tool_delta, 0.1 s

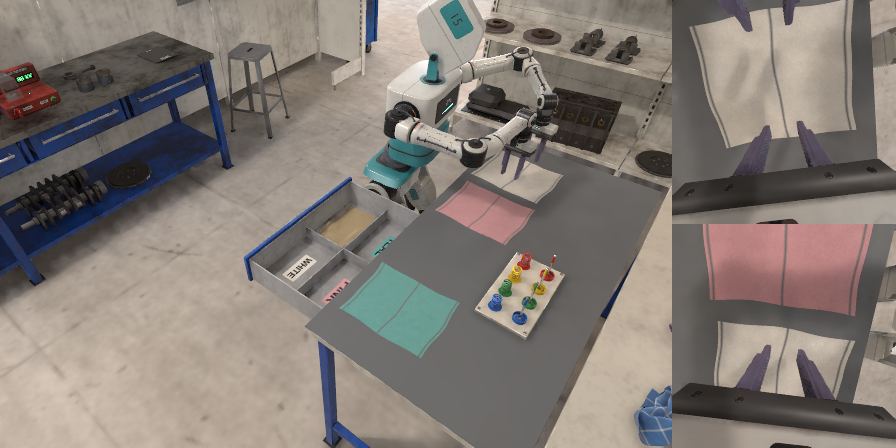R 692 1154 1552, 0 100 0, -72 0 70, 48. L 815 1155 1676, 0 100 1, -71 0 70, 48. Base. Camera 2052, -2 67 74, 100 2 0

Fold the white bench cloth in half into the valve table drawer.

R500500519500500500500 L500500517500500500500
